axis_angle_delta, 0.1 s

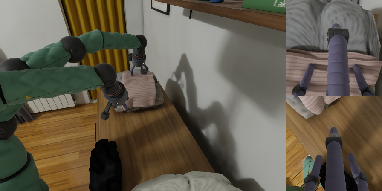R 271 551 212, -16 45 -88, 81 57 14, 64. L 117 902 185, -30 30 -91, 29 93 21, 92. Camera 632 164 645, -44 67 -59, 85 53 -3

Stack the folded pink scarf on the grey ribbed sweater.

right position: 0.0 0.0 0.0
left position: -1.2 1.0 -0.3; rotation: 0.12 0.82 0.56 0.2; gripper: 9.1
